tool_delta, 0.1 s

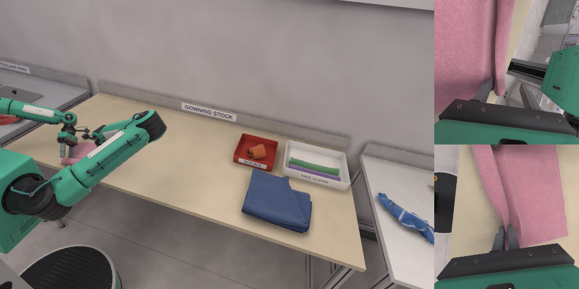R -551 874 920, -26 95 17, 0 -18 98, 7. L -739 857 908, 12 60 -79, -1 -80 -60, 61. Base. Camera 901, 4 62 78, 100 -7 0

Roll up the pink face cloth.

R500500500500500500499 L501497493507500501502 B500500500
